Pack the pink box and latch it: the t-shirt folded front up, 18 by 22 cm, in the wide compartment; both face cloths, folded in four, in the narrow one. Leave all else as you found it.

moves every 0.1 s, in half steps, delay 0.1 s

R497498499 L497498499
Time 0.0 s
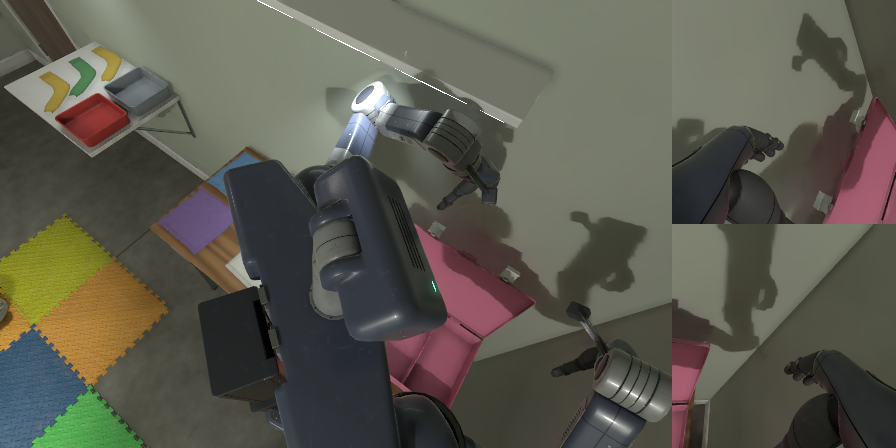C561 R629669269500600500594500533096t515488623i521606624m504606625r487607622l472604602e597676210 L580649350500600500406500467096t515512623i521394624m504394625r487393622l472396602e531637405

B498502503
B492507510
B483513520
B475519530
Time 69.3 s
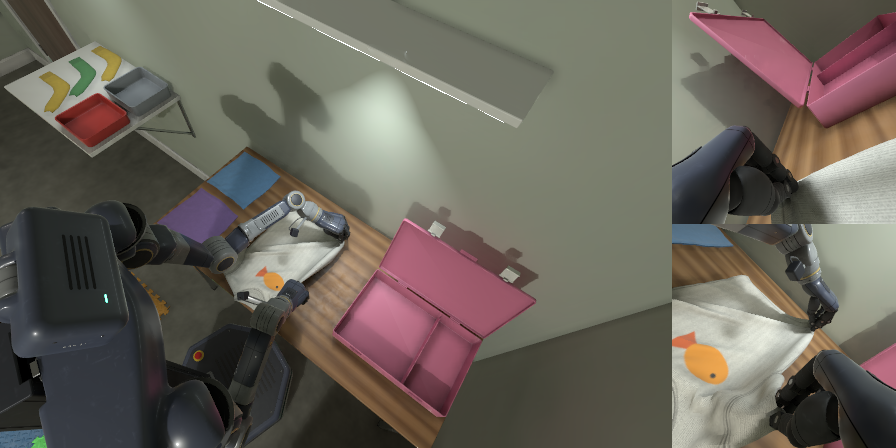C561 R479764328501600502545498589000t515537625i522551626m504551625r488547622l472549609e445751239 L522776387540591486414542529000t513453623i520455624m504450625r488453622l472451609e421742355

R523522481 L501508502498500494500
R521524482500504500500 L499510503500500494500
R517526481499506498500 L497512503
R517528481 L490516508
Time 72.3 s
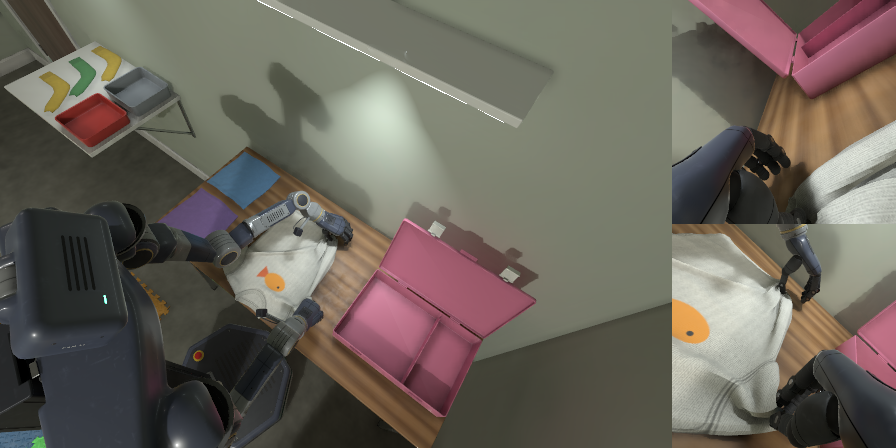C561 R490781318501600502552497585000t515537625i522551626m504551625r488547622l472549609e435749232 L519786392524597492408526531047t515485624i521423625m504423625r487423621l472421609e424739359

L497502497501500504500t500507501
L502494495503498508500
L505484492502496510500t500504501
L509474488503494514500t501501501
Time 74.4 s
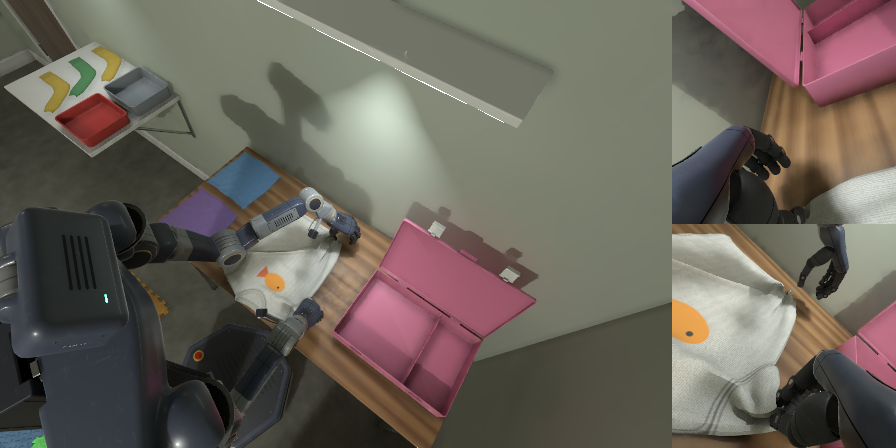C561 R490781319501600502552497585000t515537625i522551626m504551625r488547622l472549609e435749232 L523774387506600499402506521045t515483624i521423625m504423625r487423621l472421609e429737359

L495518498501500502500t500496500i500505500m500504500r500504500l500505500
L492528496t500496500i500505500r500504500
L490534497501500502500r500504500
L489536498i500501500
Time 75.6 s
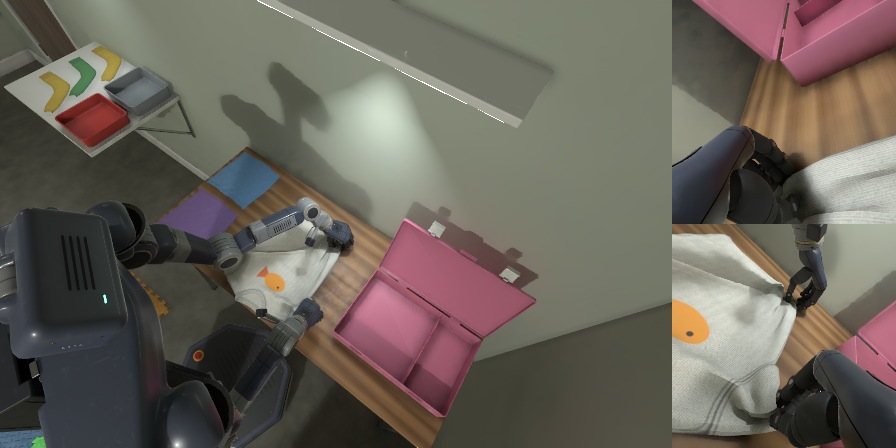C561 R490781318501600502552497585000t515537625i522551626m504551625r488547622l472549609e435749232 L520788386504600500402504521022t515470623i521433626m504433626r487432621l473431609e426739357

L495508498499500503500t499507501
L495508498t499507501
hold
L495508498500500500500t500500501i500505500m500505500r500504500l500504500
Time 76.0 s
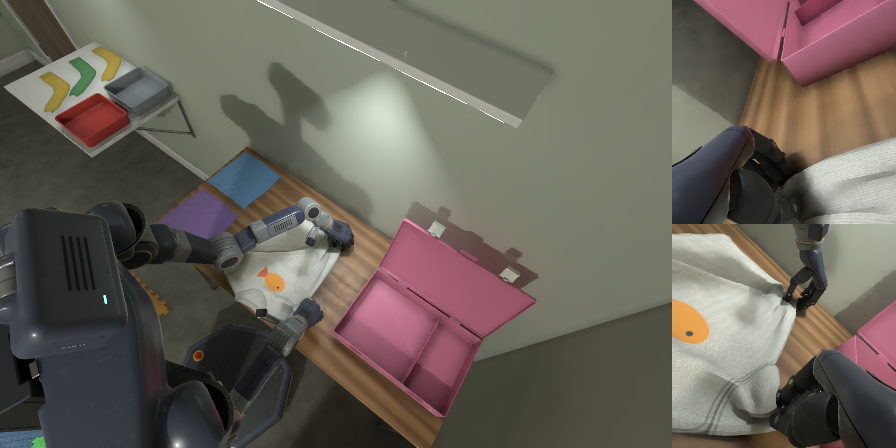C561 R490781318501600502552497585000t515537625i522551626m504551625r488547622l472549609e435749232 L520788386503600499402503520024t515471624i521433626m504432626r487432621l473431609e427739357

Lt500497501i500506500m500506500r500505500l500505500
Lt500497500i500507499m500506499
Lt500496500i500507500m500506500r500505500l500505500
Lt500495500i500506500m500506500r500505500l500505500
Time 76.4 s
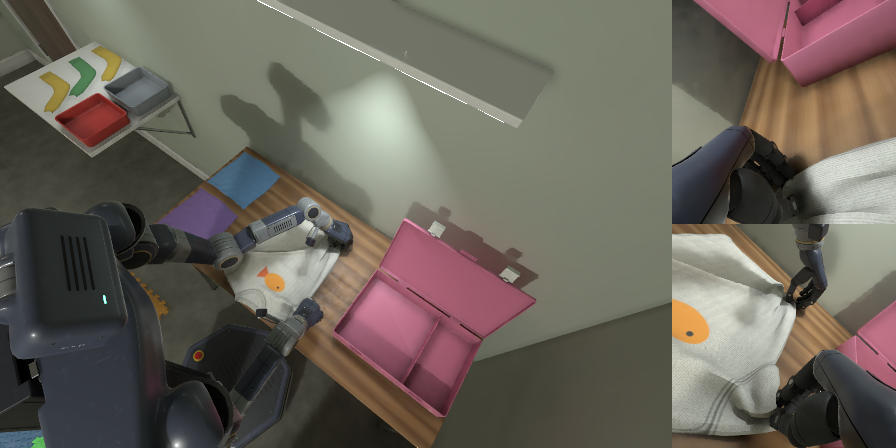C561 R490781318501600502552497585000t515537625i522551626m504551625r488547622l472549609e435749232 L520788386503600500402503520016t515469625i521438626m504438626r487436621l473435609e427739357

L497508499i500505500m500505500r500505500l500505500
Lt500495500i500507500m500506500r500505500l500505500
Lt500494500i500506500m500506500r500505500l500505500
Lt500493499i500507499m500506499r500505500l500505500
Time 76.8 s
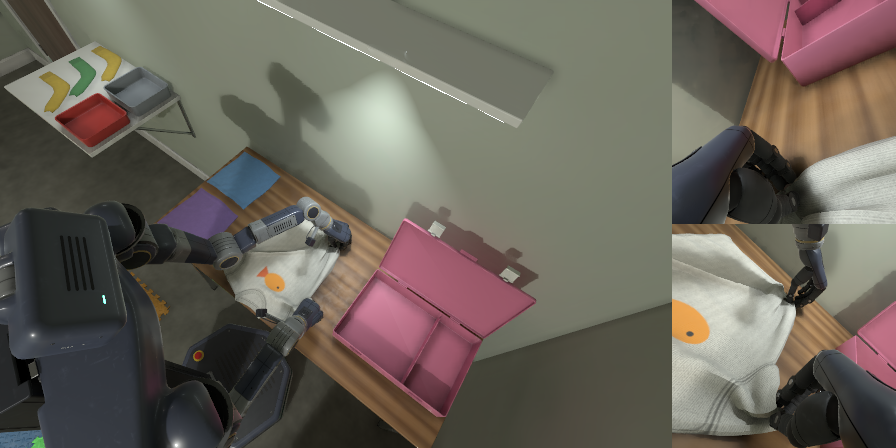C561 R490781319501600502552497585000t515537625i522551626m504551625r488547622l472549609e435749232 L520788387503600500402503520007t515466625i521445626m504444626r487442622l473441609e427739357

Lt500498499i500507498m500506499r500505500l500505500
Lt500497499i500503499m500501499r500507500l500507500
Lt500492498i499504498m500501499r500506500
Lt501487497i499506498m500502499
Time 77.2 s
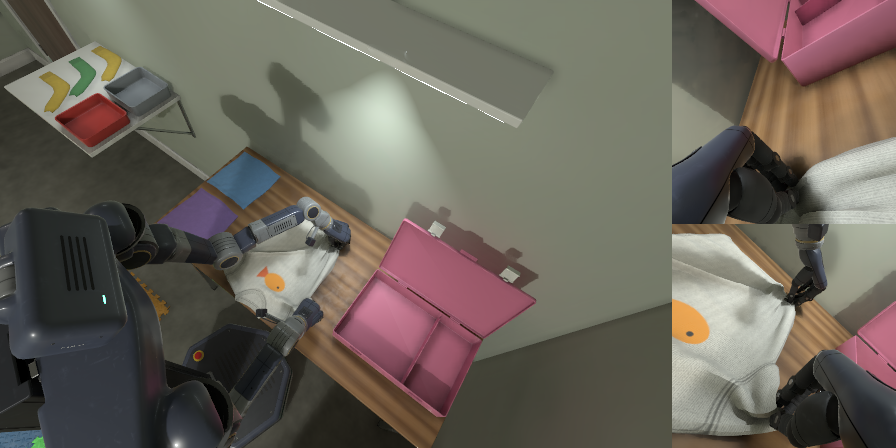C561 R490781319501600502552497585000t515537625i522551626m504551625r488547622l472549609e435749232 L520788387503600500402503520000t515464625i522450625m504450625r487449622l472447610e427739357

Lt501486496i499506498
hold
Lt501487496i499507497m501503499
hold
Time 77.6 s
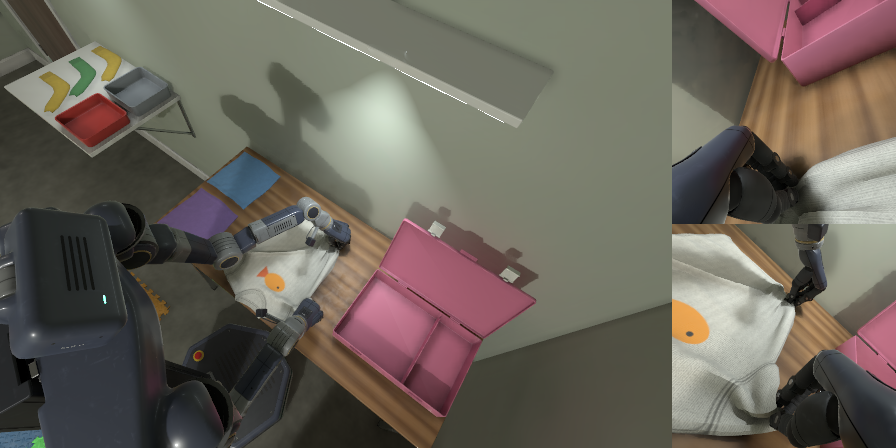C561 R490781319501600502552497585000t515537625i522551626m504551625r488547622l472549609e435749232 L520788387503600500402503520000t515463625i522450626m504450625r487453622l472451609e427739357

hold
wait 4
L499504496500502500500t502484494i498510496
L501498496500506500500t503474489i498515494m500506497
L504492494499512498500t505465482i497521490m500509495
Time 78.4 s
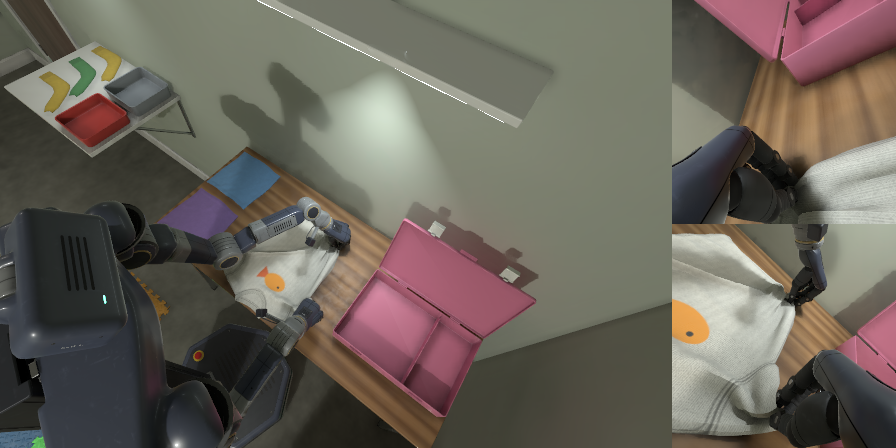C561 R490781319501600502552497585000t515537625i522551626m504551625r488547622l472549609e435749232 L520788387503600500402503521000t514462625i522450626m505450625r487453622l472451609e427739357

L509484495499516496500t505464482
L517480494498520494500m501509495
L522480490498524494500
L524486489498522494500
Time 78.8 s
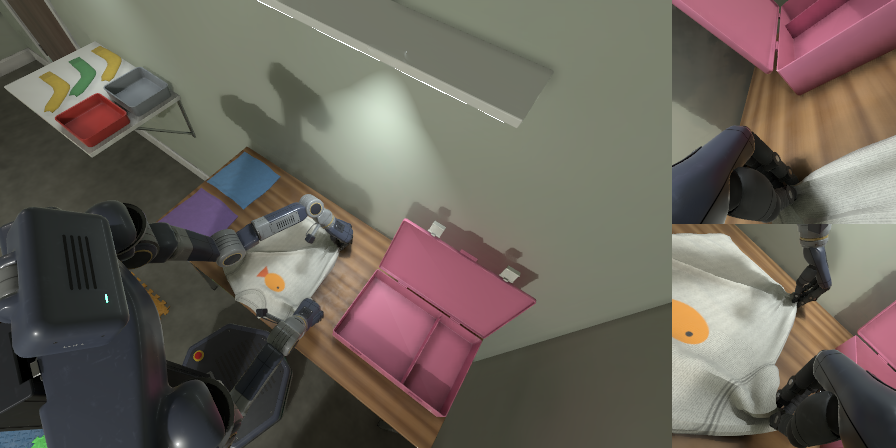C561 R490781319501600502552497585000t515537625i522551626m504551625r488547622l472549609e435749232 L522786385505600498405505532000t514460624i522450626m503450625r487453622l472451609e429736359

L520492491499516496500
L512496493499510496500m501510495
L507496495499506498500
hold
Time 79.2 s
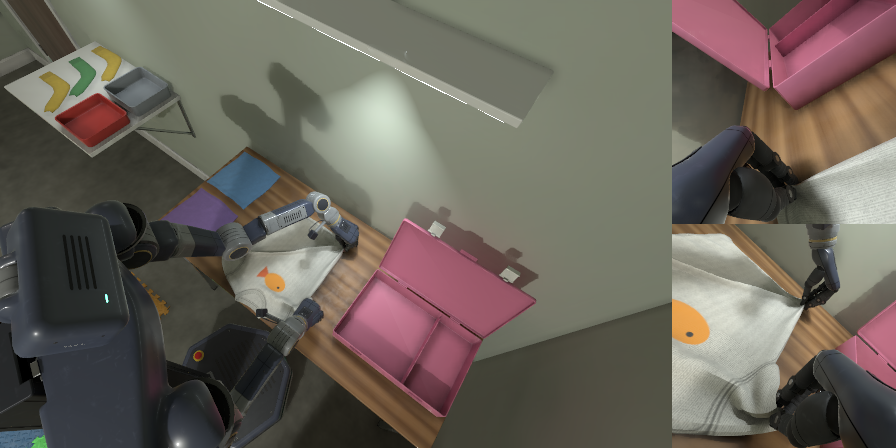C561 R490781319501600502552497585000t515537625i522551626m504551625r488547622l472549609e435749232 L526784384507600497410508543000t514460624i522450626m504450625r487453622l472451609e434731362

R497500499 Lt505466482
hold
hold
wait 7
R497496499 L498496501499500498500
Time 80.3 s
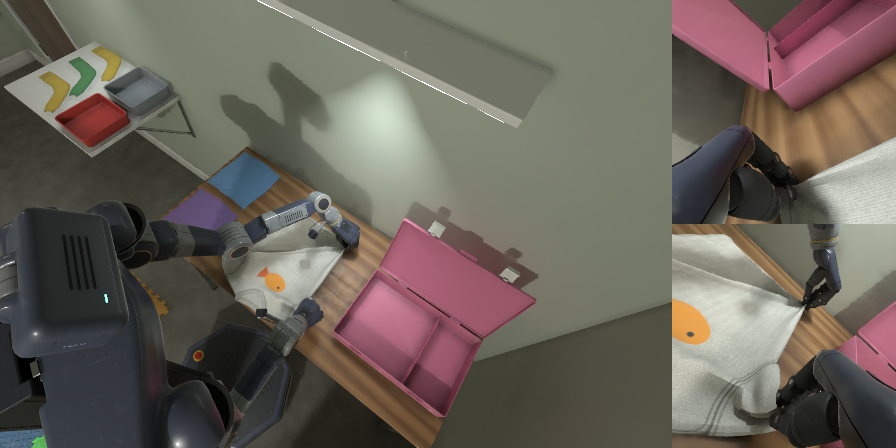C561 R490781319501600502552497585000t515537625i522551626m504551625r488547622l472549609e434749232 L527784383508600496411509545000t514460624i522450626m505450625r487453622l472451609e435731362

R496490499 L496494501499502496500
R490482502500496500500 L492490501498502494500
R487476505500494500500 L490484502495502493500
R482470509500492500500 L487480505494504489500
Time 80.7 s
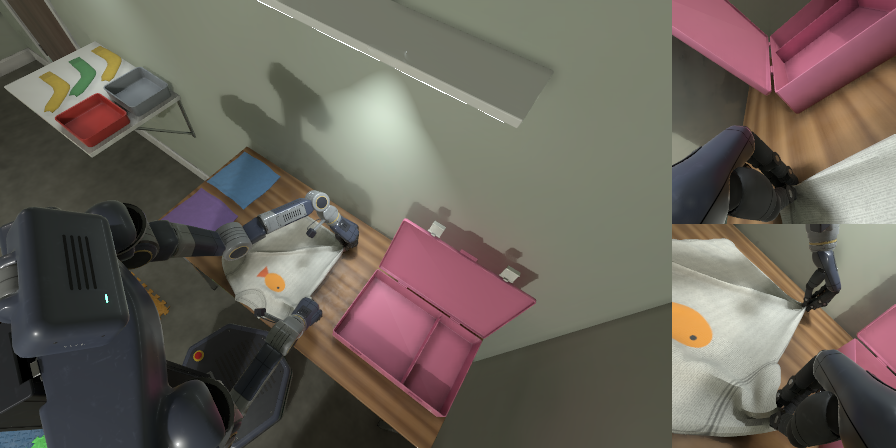C561 R489778319501600502551497586000t515537625i522551626m504551625r488547622l472549609e435749232 L526782384511599495412512545000t514460624i522450626m505450625r487453622l472451609e434732362

R477466513500490500500 L484478508493504488500
R472466517500490500500 L481482511493502488500
R466468519500490500500 L479484512493502488500
R464472519500492500500 L479484512493502488500
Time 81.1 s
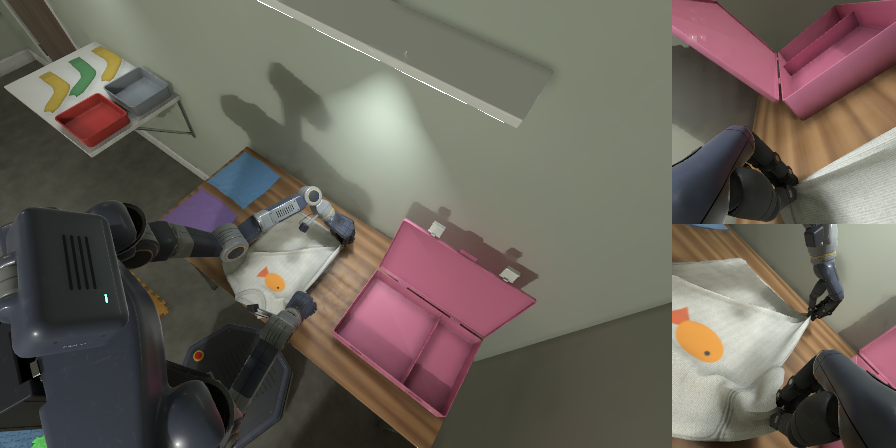C561 R483771322501600502544497590000t515537625i522551626m504551625r488547622l472549609e438750234 L523778386519598490414522547000t514460624i522450626m505450625r487453622l472451609e431734362

R463476522500494500500 L475486513493502488500
R462478524500494500500 L475488513493502488500
R460482525500494500500 L476490515493502488500
R460488525501492502500 L476494515494502489500
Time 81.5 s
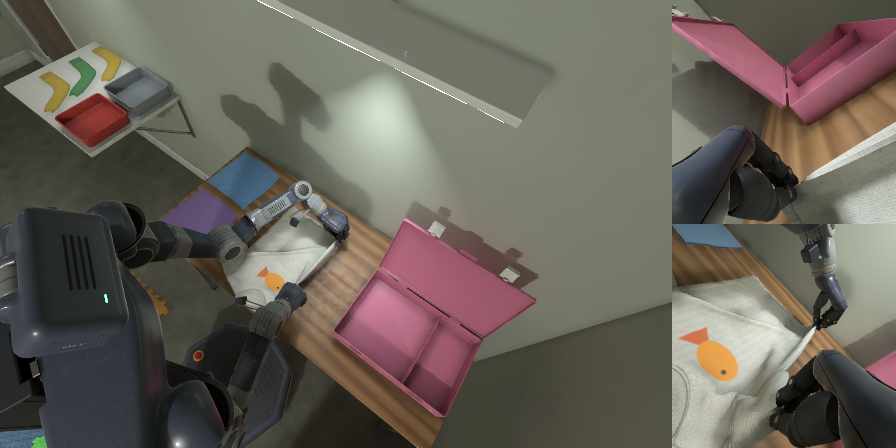C561 R475766327501600502540497592000t515537625i522551626m504551625r488547622l472549609e442751236 L519775389529595485418533546000t514460624i522450626m505450625r487453622l472451609e427736362

R460496525501492502500 L476498515492502490500
R460502525500494500500 L478502515492502490500
R460510523500494500500 L477504513495502491500
R461516523500492500500 L478508515495500491500
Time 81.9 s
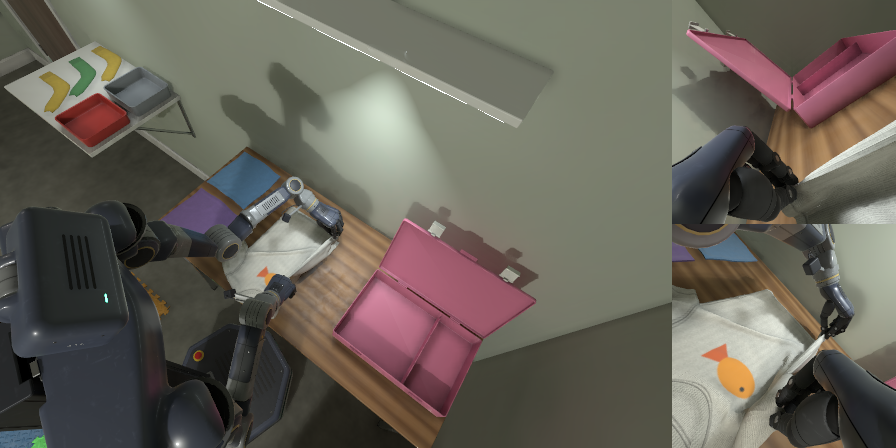C561 R467766333501600502535498594000t515537625i522551626m504551625r488547622l472549609e447751239 L514775392536591479421541546000t514460624i522450626m505450625r487453622l472451609e424737363

R461518523500492500500 L479510512495500491500
R464522524500494500500 L479512514495502491500
R466526523500494500500 L481514513495502491500
R467530521500494500500 L483516512495502491500
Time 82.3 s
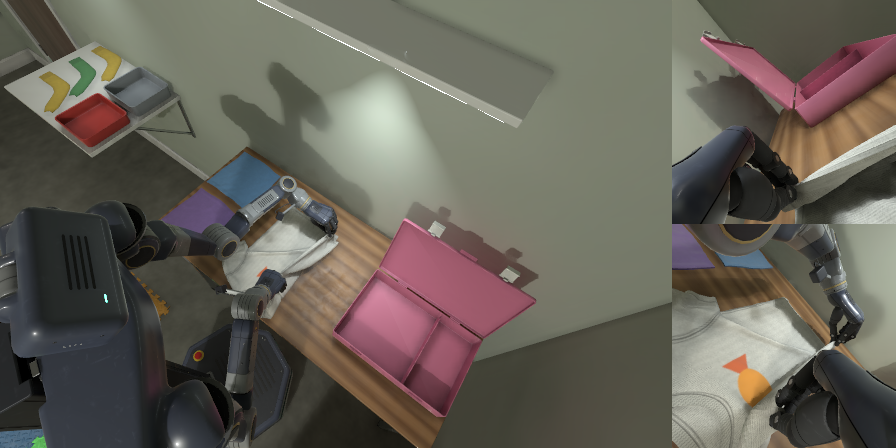C561 R459770339501600502530498595000t515537625i522551626m504550625r488547622l472549609e449751241 L510778395542588475425548544000t514460624i522450626m505450625r487453622l472451609e423738365

R470532517503496501500 L483518511495502491500
R475534513503496501500 L487516511497502492500
R479536512500496500500 L489516510497502492500
R484532508 L491514505496500495500
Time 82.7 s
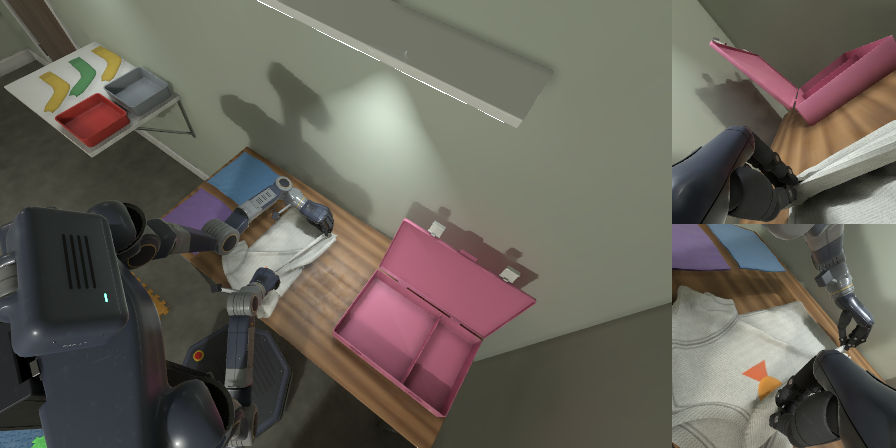C561 R453778343500600502527498596000t515537625i522551626m504550625r488547622l472549609e450752242 L507782398547584472429554544000t514460624i522450626m505450625r487453622l472451609e422736368

R489526506500498500500 L494512502497500497500
R492518503 L496506501
R496510499 L496504501501500497500
R497504499
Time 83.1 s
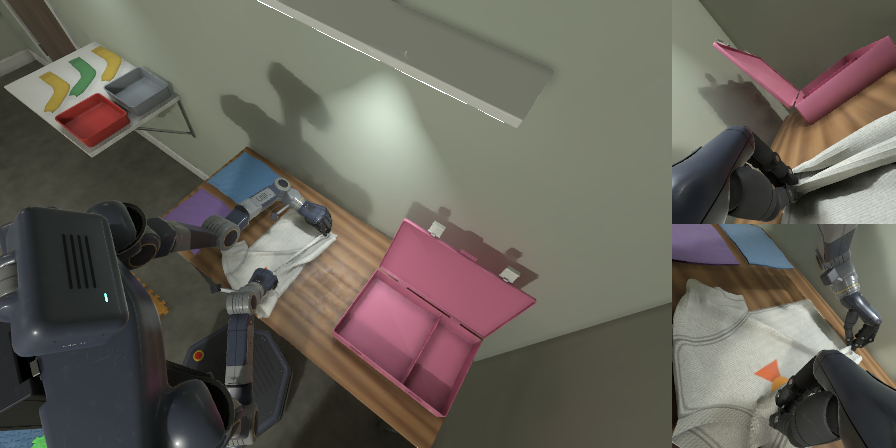C561 R451783344500600502526498597000t515537625i522551626m504550625r488547622l472549609e451752242 L505784399548582470430557543000t514460624i522450626m505450625r487453622l472451609e423734370

L499498498500500500500
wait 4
R499498496
hold
hold
L501498497
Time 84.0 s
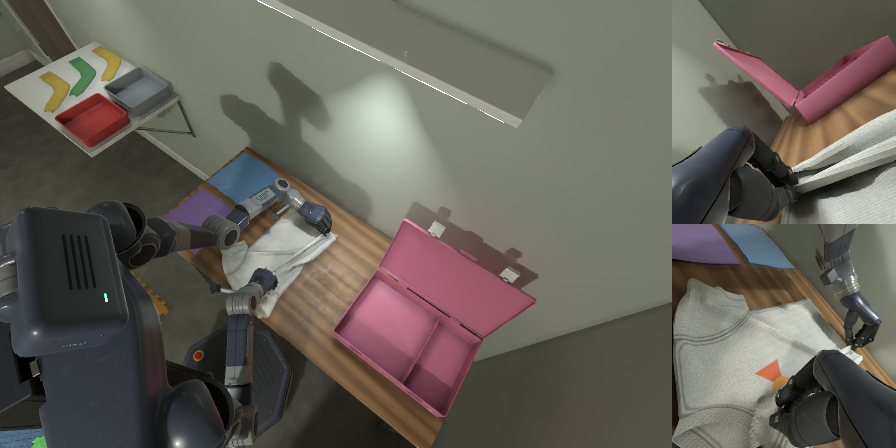C561 R451784344500600502526498597000t515537625i522551626m504550625r488547622l472549609e450752242 L505784399549582470430557543000t514460624i522450626m505450625r487453622l472451609e423734371

hold
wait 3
R501498497 L499496496
R502494495
R505490492 L501494496
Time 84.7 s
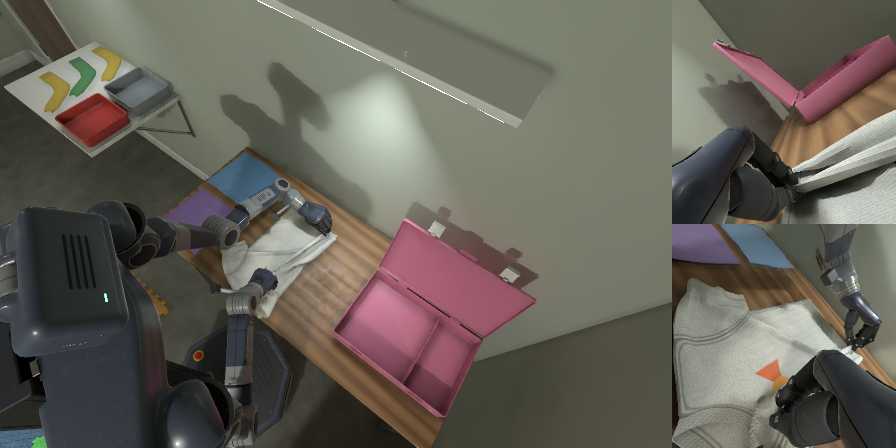C561 R451783344500600502526498597000t515537625i522551626m504550625r488547622l472549609e450752242 L506784399549582470430557543000t514460624i522450626m505450625r487453622l472451609e423734371

R509488490502502499500 L503492497
R513484489502504499500 L502492495
R514482486500506500500 L504490494
R517482483500508500500 L504492494
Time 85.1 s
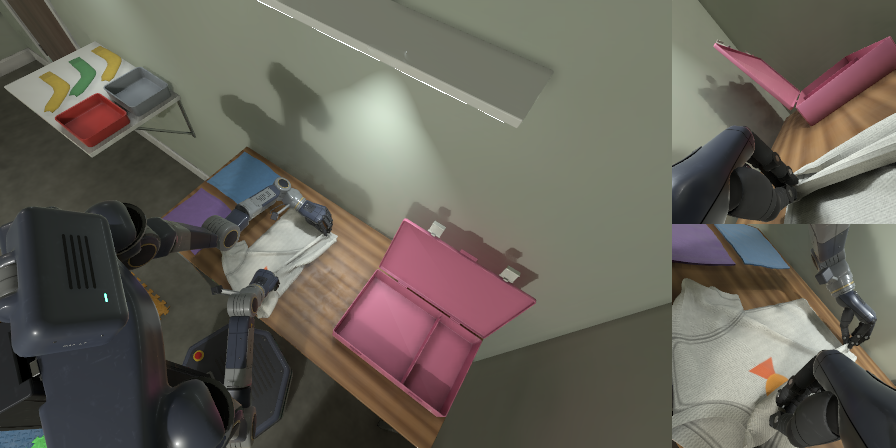C561 R453781343501600503527497596000t515537625i522551626m504550625r488547622l472549609e449751240 L506783399549582470430557543000t514460624i522450626m505450625r487453622l472451609e423734370

R521486482500508500500 L504492494
R521492482500510500500 L504494492
R521498482500512500500 L504498492
R518508485500510500500 L504504494
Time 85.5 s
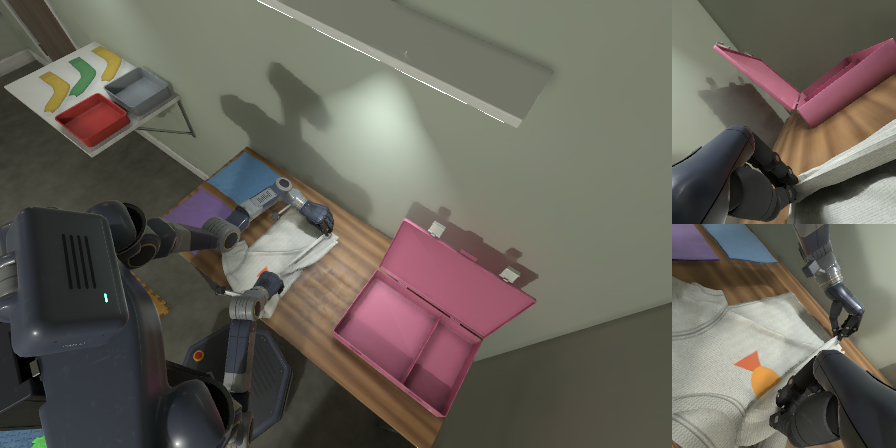C561 R457778339501600503534497594000t515537625i522551626m504550625r488547622l472549609e448751238 L507782398549582470430557543000t514460624i522450626m505450625r487453622l472451609e423735369

R512518487500508500500 L503508497
R507520491500508500500 L501508497
R504518494 L499506498
R503512497499504498500 L499502498
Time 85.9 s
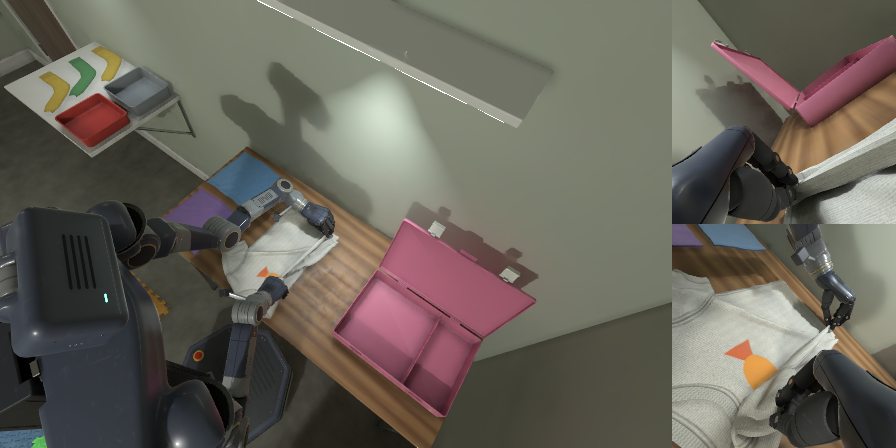C561 R461781337501600503540497592000t515537625i522551626m504551625r488547622l472549609e445751236 L508783397549582470430557543000t514460624i522450626m505450625r487453622l472451609e424734370

R501506497 L499500498
L499500498
hold
hold
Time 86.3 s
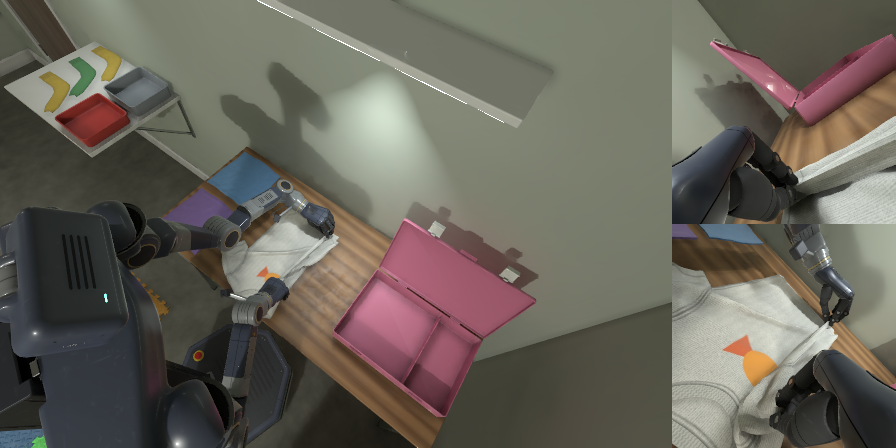C561 R461783337501600502542497591000t515537625i522551626m504551625r488547622l472549609e445751235 L508784397549582470430557543000t514460624i522450626m505450625r487453622l472451609e424734370

R501498496 L499496498
R502494495 L501494497
R508490493 L502492495
R512486491 L504490494
R515480488 L505488492
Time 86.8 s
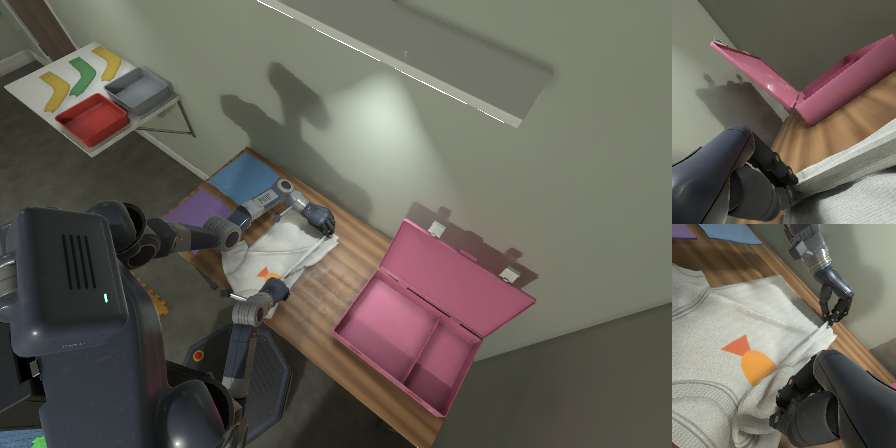C561 R462782336501600502542497591000t515537625i522551626m504551625r488547622l472549609e445751235 L509783397549582470430557543000t514460624i522450626m505450625r487453622l472451609e424734370

R519476487 L505488492
R521474486 L505488492
R521476486 L505488490499500498500
R522476485500498500500 L505490492499500496500
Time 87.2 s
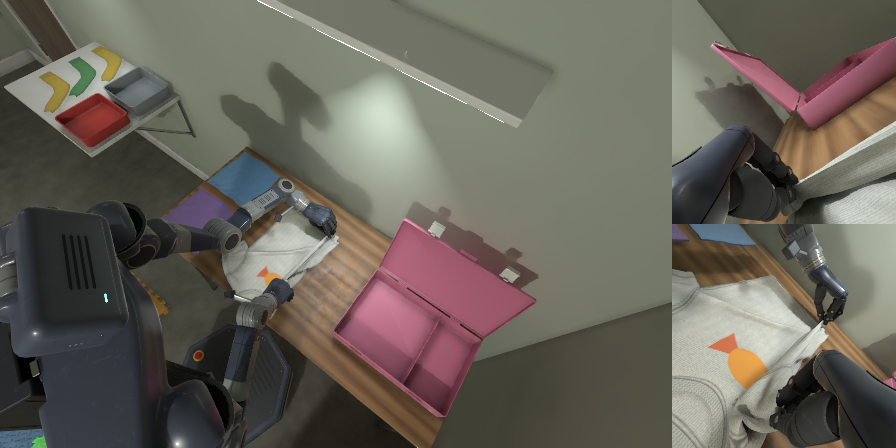C561 R465778334501600502542497591000t515537625i522551626m504551625r488547622l472549609e444751235 L510781396549582470430557543000t514460624i522450626m505450625r487453622l472451609e424735368

R522476484500494500500 L505492492496500495500
R522478485500490500500 L505492492495500493500
R516482490500488500500 L502494493497500492500
R498492501500482500500 L496498499497500492500
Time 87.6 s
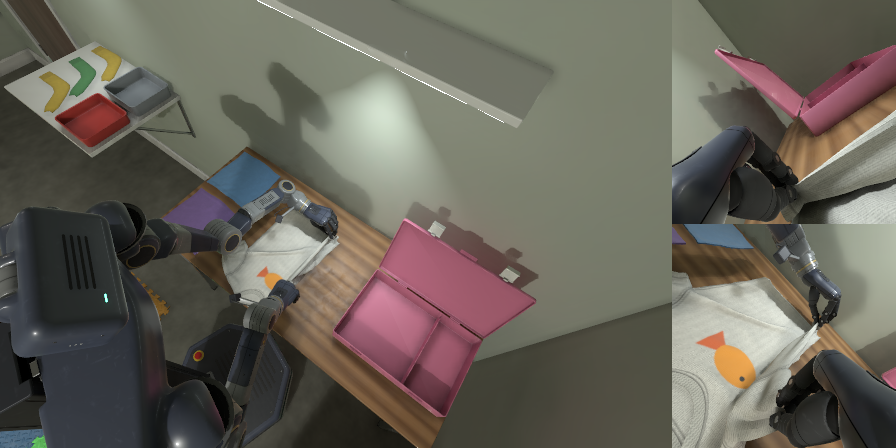C561 R471772331501600502538497593000t515537625i522551626m504551625r488547622l472549609e443750235 L512780394552579468432561542000t514460624i522450626m505450625r487453622l472451609e425735367

R481502511500476500500 L489500506495500493500
R472508517500478500500 L486500509496500495500
R470510517500480500500 L484502510497500497500
R469512515500480500500 L486502507499500496500
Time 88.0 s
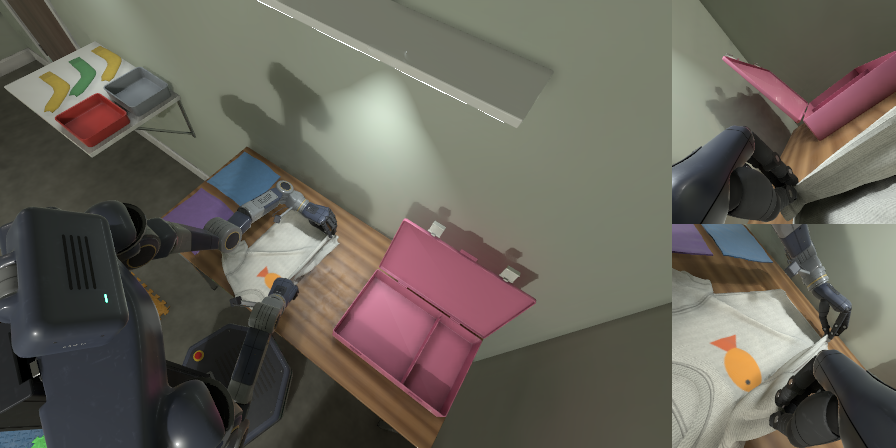C561 R469772333501600502523498597000t515537625i522551626m504550625r488547622l472549609e444751237 L510780395555576466435565540000t514460624i522450626m505450625r487453622l472451609e424734369

R471512515500478500500 L486502509498500494500
R473516514501476502500 L488506509
R477522513501476502500 L490508508499500496500
R480526509500476500500 L489512506
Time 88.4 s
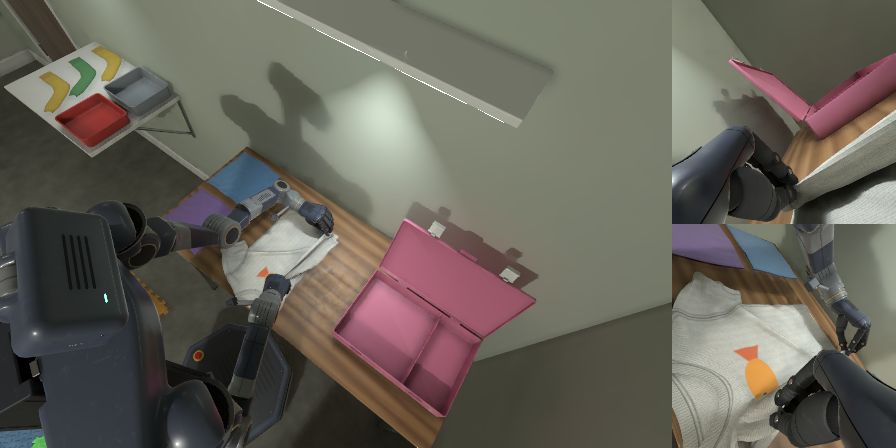C561 R462775336500600502507498600000t515538625i522551626m504550625r488547622l472549609e446751238 L507781398558574465437568539000t514460624i522450626m505450625r487453622l472451609e424732372

R481524507502478499500 L491510505499500498500
R485522505502482499500 L494508500497500499500
R490518502500486500500 L496506499
R494512500500490500500 L497504499
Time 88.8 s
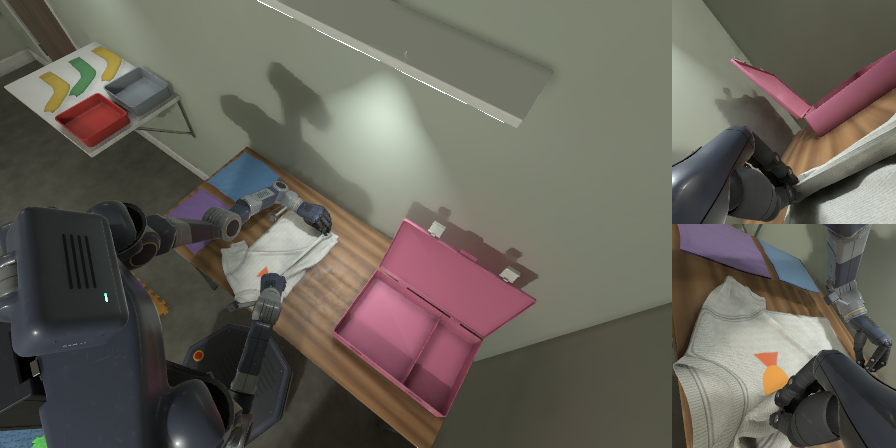C561 R459780339500600503492497600000t515538625i522551626m504550625r488547622l472549609e447751239 L506783399559572464438569538000t514460624i522450626m505450625r487453622l472451609e424729376

R496508499501494502500 L497500499
R497504499
R499500498500500500500
hold
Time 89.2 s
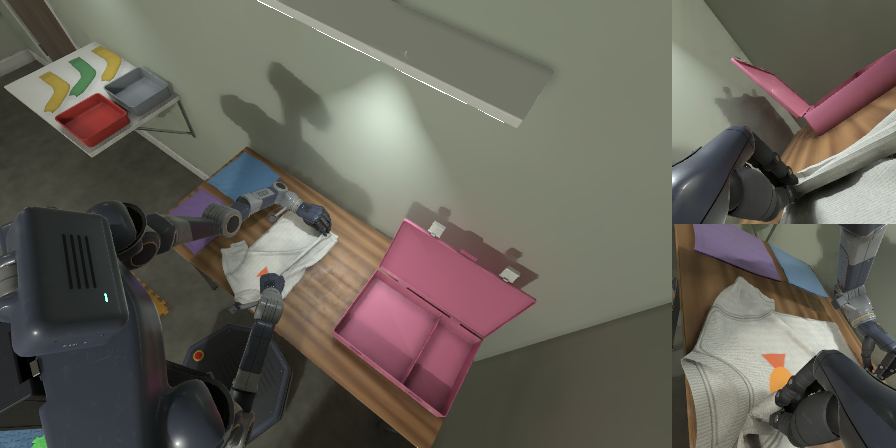C561 R458783339499600503486497599000t515538625i522551626m504550625r488547622l472549609e447751240 L505784399559572463438569538000t514460624i522450626m505450625r487453622l472451609e424727378

hold
hold
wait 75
R497500499 L499500498503500503500
R496502499 L499500498508498510500
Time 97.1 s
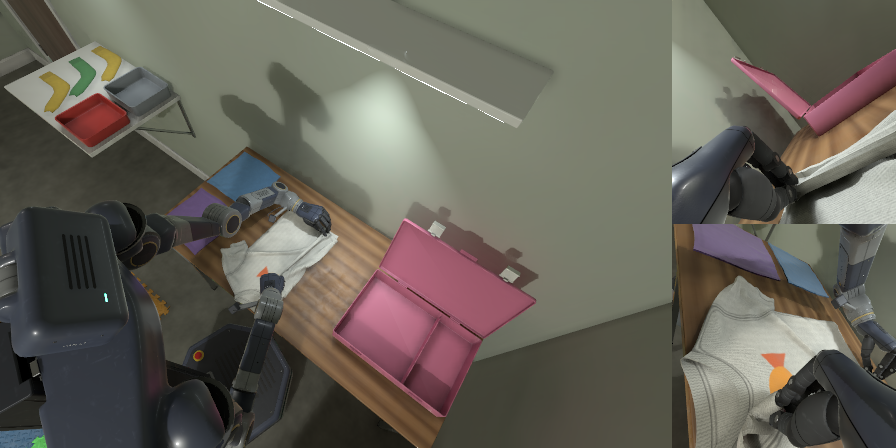C561 R458783339500600502486498599000t515538625i522551626m504550625r488547622l472549609e447751240 L506784399559572464438569538000t514460624i522450626m505450625r487453622l472451609e424727378

R496504499 L499500496512496521500
R497506497 L500498494516494526500
R497506499 L501496496514494521500
R497504499 L499498498509496514500
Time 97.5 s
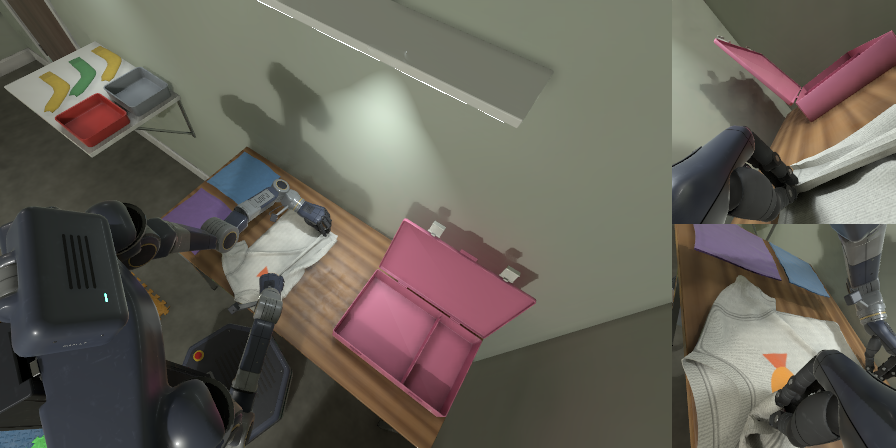C561 R457784339500600502486498599000t515538625i522551626m504550625r488547622l472549609e447751240 L505785399548584473427555542000t514460624i522450626m505450625r487453622l472451609e422735369

L500498500505498507500
hold
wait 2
Rt504532484i497482491m501492495r499502500l500502500 Lt505470484i497518491m500508495r500499500l500498500
Rt502515493i499496497m500503498r499508500l499507501 Lt503486493i499503498m499499498r500492501l499495500
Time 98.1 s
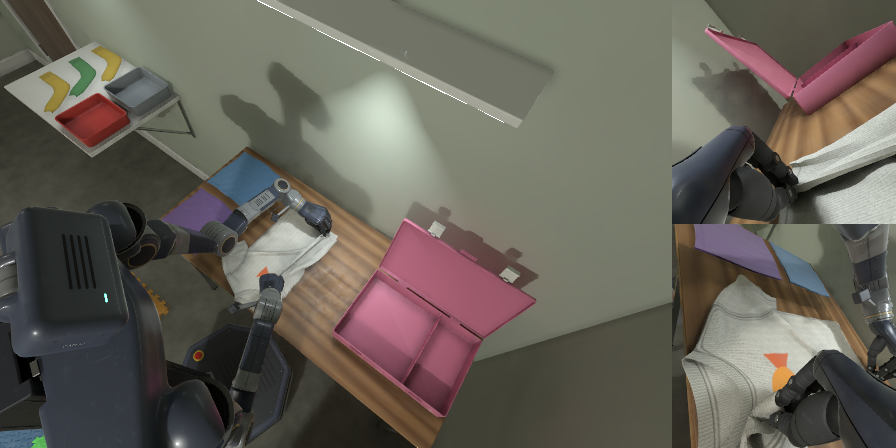C561 R457785340500600502486498599000t515538625i522551626m504550625r488547622l472549609e447751240 L505785400544586476424550542000t514460624i522450626m505450625r487453622l472451609e421737367

Rt500494499i499512499m500515500r499518501l499518501 Lt501505499i499490500m499489500r500487501l499485500
Rt499486500i498516499m501513499r499519500l500519500 Lt500512501i499486500m499487500r500484500l500482501
Rt499482501i498516499m501516501r501514500l501512499 Lt501515501i499486499m500486500l501488500
Rt499487501i499512500m500508501r501507499l501507499 Lt500511501m500493500r500493499l501494499
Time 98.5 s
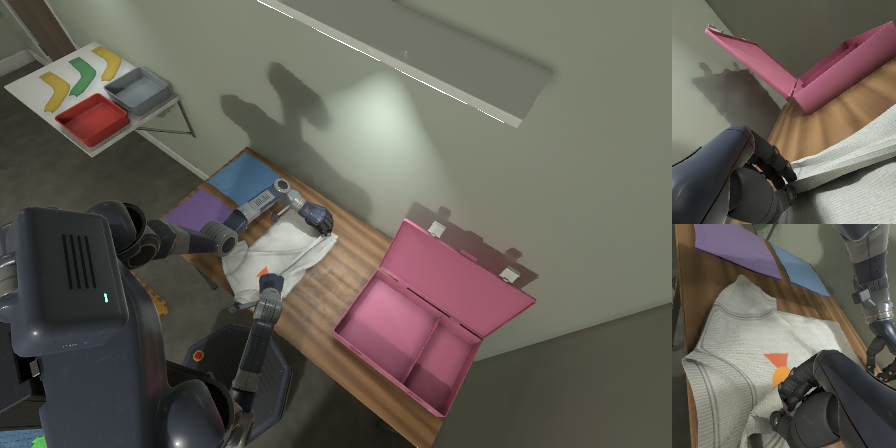C561 R457785339499600502486498599012t516535623i521561625m504562625r487562622l471564610e447751240 L505785400544586476424550542006t515462623i521442626m504441625r487441622l471438610e421737367

Rt500496500i500504500l501504500 Lt500504500i500497500
Ri501499500
Rm500499500r500501500 L499500498501498502500t500499500l500499500
R498500501i500498500 L497500499501498504500i500501500m500501500
